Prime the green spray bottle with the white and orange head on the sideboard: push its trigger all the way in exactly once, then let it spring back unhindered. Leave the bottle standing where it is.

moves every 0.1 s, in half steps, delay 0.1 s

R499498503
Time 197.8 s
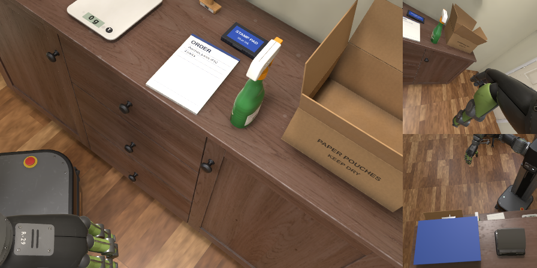C560 R471637282500600500599500514084t516498613i525600610m507602614r489602610l471598591e379629277

R506500524495496498500
R515504556487492493500
R524508583480488488500
R527508593479488487500
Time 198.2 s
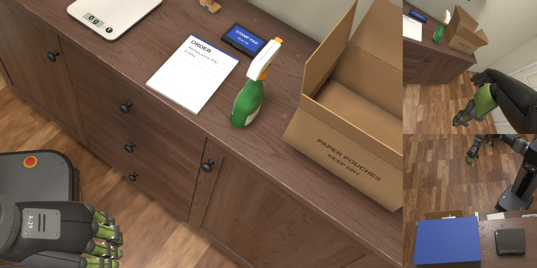C560 R472637288502600495598498518084t516498613i525600610m507602614r489602610l471598591e380629277

R528508595479486487500
R527508593479486487500
R526508591479486487500
R526506591479488487500
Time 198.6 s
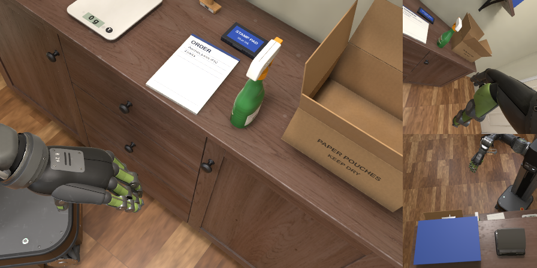C560 R478639305512598481596493527084t516498613i525600610m507602614r489602610l471598591e383627276

R526508591479486487500
R526508591479486487500
R527508590479486487500
R526508591480486488500
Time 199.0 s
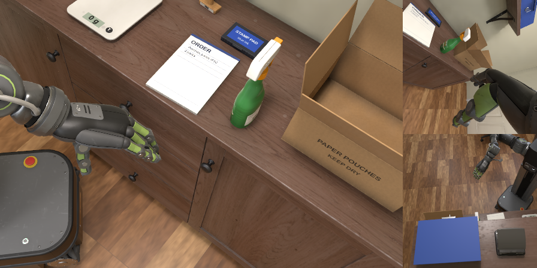C560 R483640321522593469593490536084t516498613i525600610m507602614r489602610l471598591e393621274

R526508591480486488500
R526508591479486487500
R527508590479488487500
R527508590479488487500
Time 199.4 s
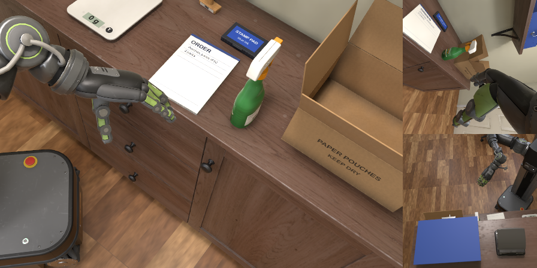C560 R488642338532585459588488545084t516498613i525600610m507602614r489602610l471598591e409614277

R526510591479486487500
R526510591477486488500
R525508589479486487500
R524508588479486487500e577482576
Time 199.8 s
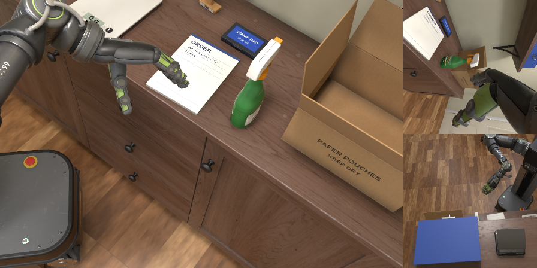C560 R494644354542576450583489554084t516498613i525600610m507602614r489602610l471598591e428607286

R518506570483488491500
R508504539
R501500511498498497500
hold
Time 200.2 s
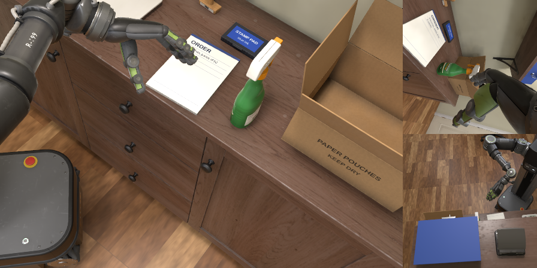C560 R497645365549569446579490560084t516498613i525600610m507602614r489602610l471598591e439604298

R497498499
R501500506
R520510528493498495500
R536520548487496489500
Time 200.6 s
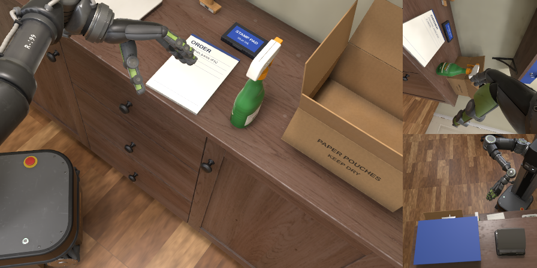C560 R498645366550568447579489560084t516498613i525600610m507602614r489602610l471598591e439604298

R548526560484494484500
R548524560484492484500
R545524555484492484500
R544522551484492484500e527496569
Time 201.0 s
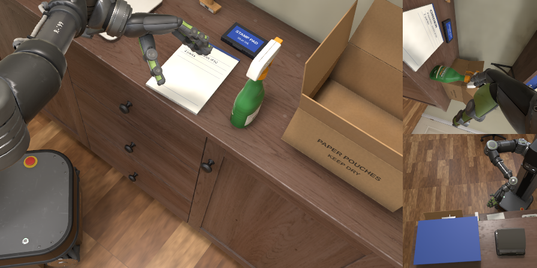C560 R507649376558557442576488564084t516498613i525600610m507602614r489602610l471598591e446604309

R543522549484492484500e521486571
R543518545486492483500e516482569
R540518539484492484500e512488567
R540516535484492484500e508488567
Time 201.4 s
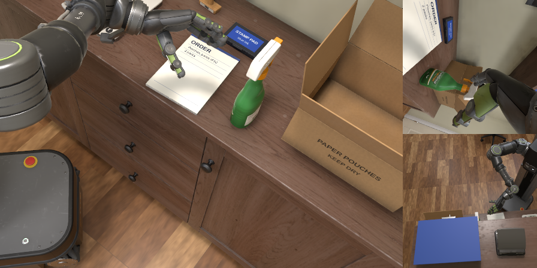C560 R515653384566545439572488569084t516498613i525600610m507602614r489602610l471598591e451602323

R540514530484492484500e504488564
R538510527486492483500e501490564
R535510522484492484500e500494557
R536508519484492484500e499500556
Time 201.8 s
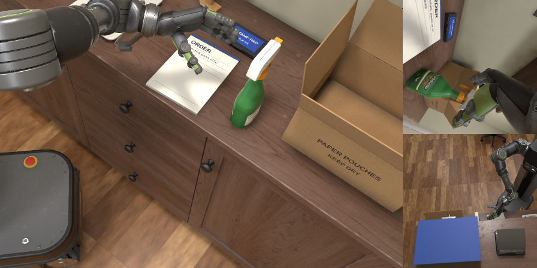C560 R523656390573531439567488573084t516498613i525600610m507602614r489602610l471598591e452600335

R534508515484494484500e496500550
R531506510484494484500e494502551
R529504507484492484500e494502547
R527502503485492485500e493502541
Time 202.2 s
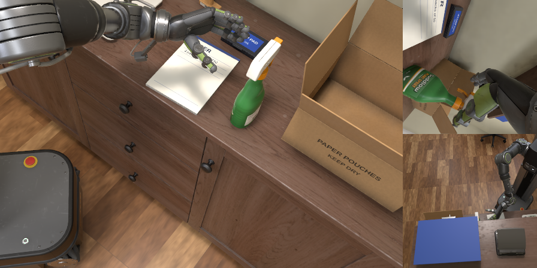C560 R530657392578516439563489577084t516498613i525600610m507602614r489602610l471598591e451600345

R517500502491496489500
hold
hold
hold
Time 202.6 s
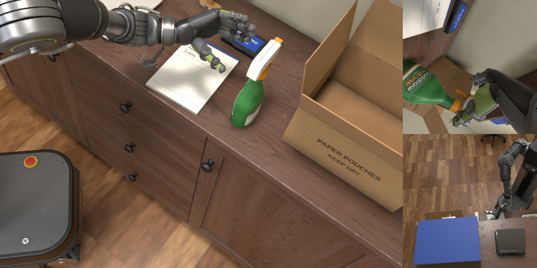C560 R533657392580508440560489579084t516498613i525600610m507602614r489602610l471598591e451601351

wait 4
R496498500t501508500r499507497l498504497
Rt501509500r497505498l496503498
Rt501507500r497505498l496503498
Rr498505497l496503498
Rr499505497
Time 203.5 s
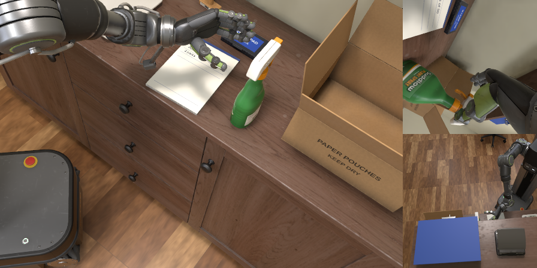C560 R533657392580509440560489579079t517506613i525600610m507602614r486608608l467599591e450601351

Rr499505497
R498498501r499505497l499504497
hold
Rr500505497
Rr500505497l499504497
Rr500505497
Rr500505497
Rr500505497l499504497
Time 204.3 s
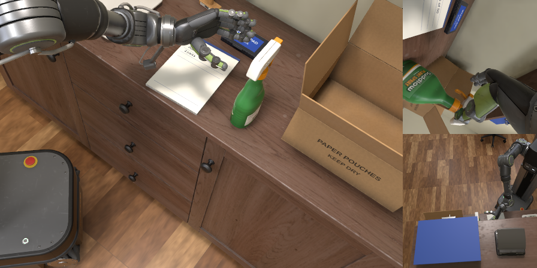C560 R533657392580509440560489579079t517506613i525600610m507602614r485611606l466602588e450601351

R505498497r499505497
R517498490498500501500r499505497l499503497e496494509
R527498483r499505497l499503497e493490513
R530498483r500505496l499503497e493492520
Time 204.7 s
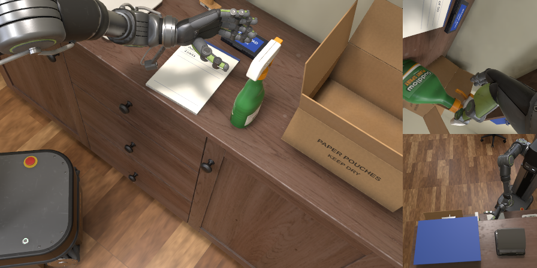C560 R535657392580509440560490579079t517506613i525600610m507602614r485617602l465605586e450601351

R527500483r500505496e494496515
R525498484r500505496e495498512
R522498483l499503497e498500508
R522498486498498501500r500501499l499503497e498500505
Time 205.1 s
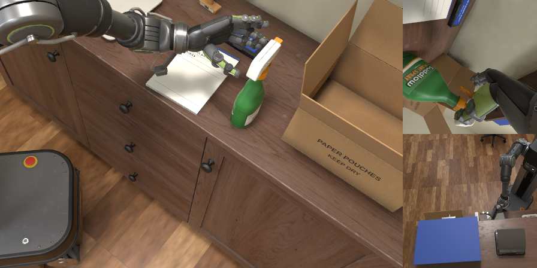C560 R540658388580509440560490579079t517506613i525600610m507602614r484623598l464607584e449600354

R520500487l499503497e501504502
R518500488e502506499
R516500487e502506499
R514498488e501504502
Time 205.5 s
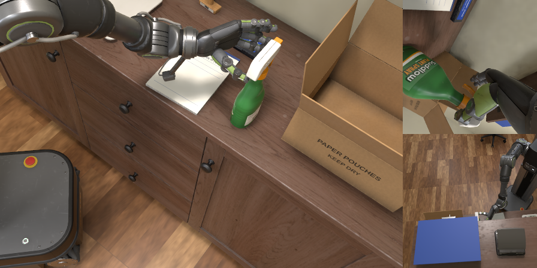C560 R545658386580508441560491580079t517506613i525600610m507602614r484623597l464608583e449600355

R510500492e498502505
hold
hold
hold
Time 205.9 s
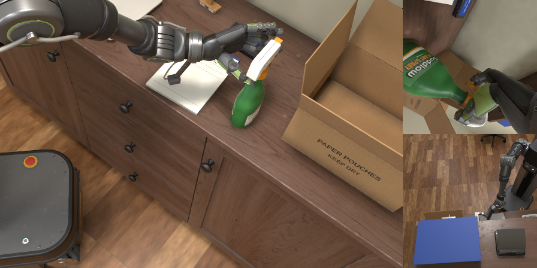C560 R547658384580508441560491580079t517506613i525600610m507602614r484624597l464609582e449601355

Rt498487498i500495502
Ri500491503
Rt500495500
Rt501507501
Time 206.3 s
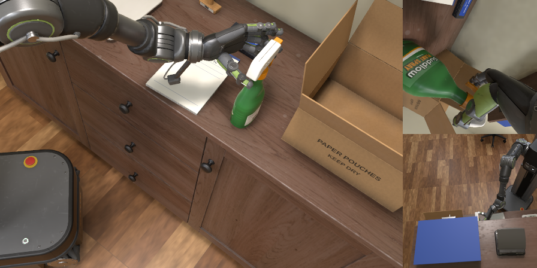C560 R547658384580509441560491580084t516496612i525594611m507602614r484624597l464609582e449601355

Rt502510502
Rt501508501i500498500
Rt501505500
Rt500503500
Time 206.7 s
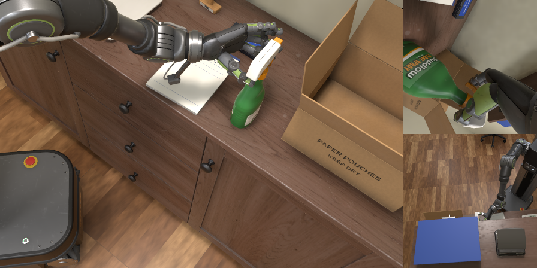C560 R547658384580509441560491580075t517505614i525589613m507602614r484624597l464609582e449601355

Rt500503500i500503499
Rt501505500i500506499
Rt501506500
Ri500506499
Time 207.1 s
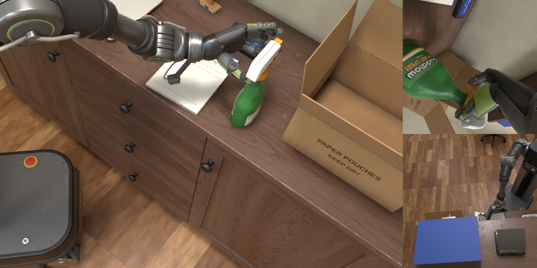C560 R547658384580509441560491580070t518510614i525590612m507602614r484624597l464609582e449601355

hold
Rt500503500i500490502
Ri502490502
Ri504490502
Rt500502499i504490501
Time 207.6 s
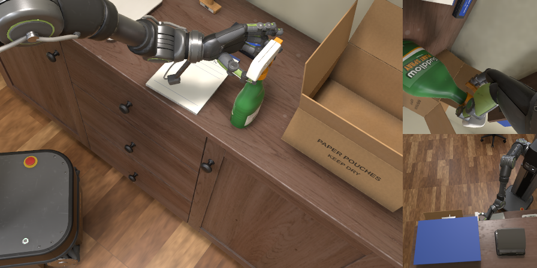C560 R547658384580509441560491580067t518513614i525589613m507602614r484624597l464609582e449601355

Ri504490501
Ri503491501
Ri502494501
hold
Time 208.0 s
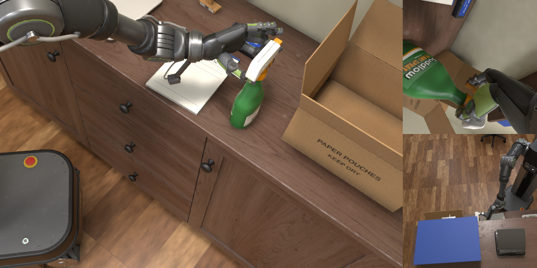C560 R547658384580508441560491580066t518511613i531584613m507602614r484624597l464609582e449601355

Rt501505500
hold
hold
hold
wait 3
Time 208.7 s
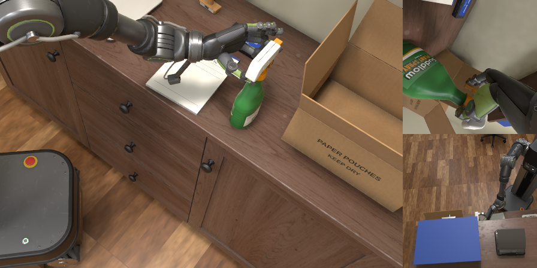C560 R547658384580509441560491580066t518511613i531583614m507602614r484624597l464609582e449601355

hold
Rt502512500i494491500
Rt502514500
hold
Rt503514500
hold
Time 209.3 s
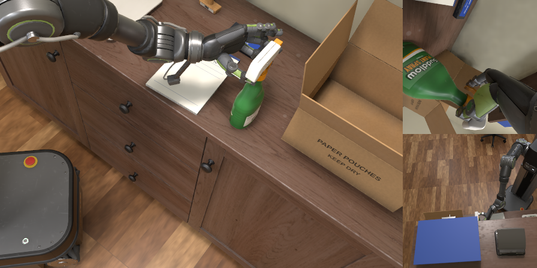C560 R547658384580509441560492580063t517512614i527579614m507602614r484624597l464609582e449601355

hold
hold
hold
hold
hold
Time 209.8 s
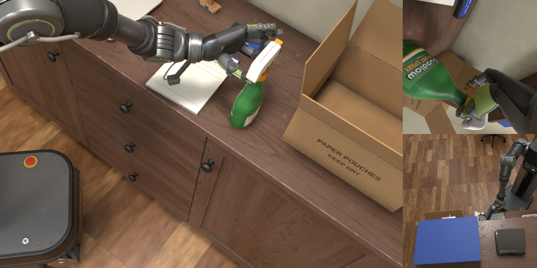C560 R547658384580509441560492580063t517512614i527578614m507602614r484624597l464609582e449601355

hold
R499494503
hold
R497494502
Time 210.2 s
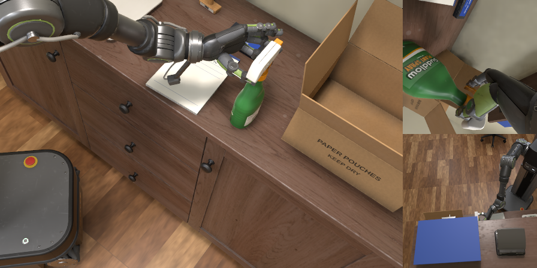C560 R547658384580509441560492580063t518512614i527578614m507602614r484624597l464609582e449601355

hold
hold
R498496501
hold
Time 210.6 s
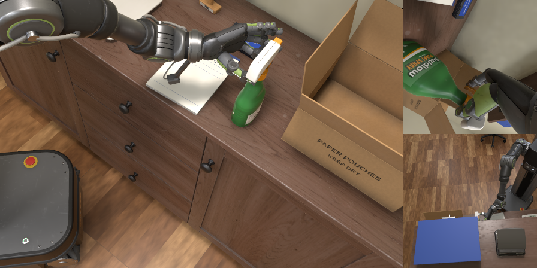C560 R547658384580509441560491580062t519512614i527578614m507602614r484624597l464609582e449601355

hold
R498496501500500500500
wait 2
Rt501508499i498490500
Rt501509499
Rt501510499
